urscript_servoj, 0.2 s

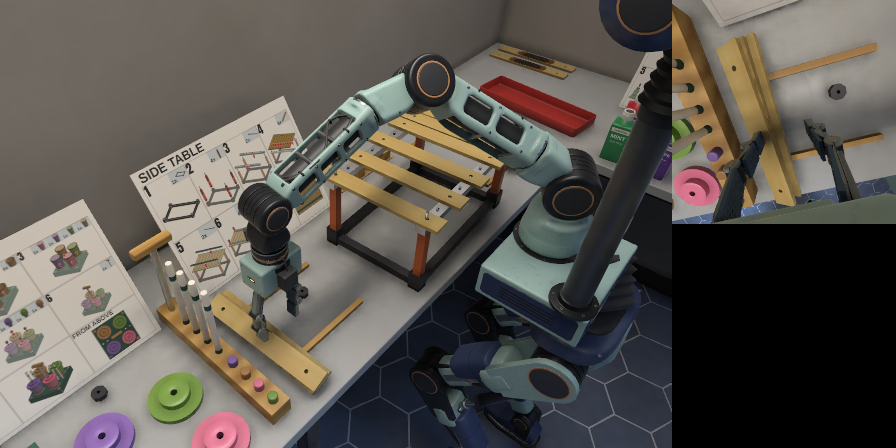R joints -30 54 50 77 -42 67 84, 340 507 53, 0 1 -100, 0 -100 -1, 71. Torso joints 275. Base. Camera -172 908 880, 49 -55 -67, -75 -67 0
servoj([-0.5247, 0.9478, 0.8687, 1.3449, -0.7324, 1.1724, 1.4606])
rq_move(125)
set_torso([0.275])
set_base([0.000, 0.000, 0.0000])

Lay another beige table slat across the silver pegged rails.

servoj([-0.5300, 0.9535, 0.8641, 1.3382, -0.7338, 1.1816, 1.4604])
rq_move(126)
